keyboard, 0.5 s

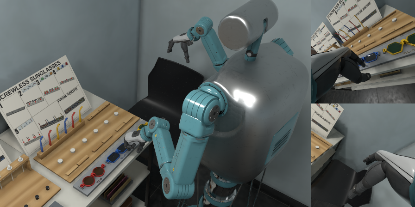R 172 955 1481, 0 100 0, -72 0 69, 96, tips 15 -12 123, 21 106 124, 4 106 125. L -19 1204 1086, 1 100 4, 98 0 -21, 14, tips 15 -26 124, 15 -68 126, 6 -43 74. Base. Camera 1264, 4 65 76, 100 -7 0

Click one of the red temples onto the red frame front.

L> z47 thumb 1 33 0 index 0 -37 -2
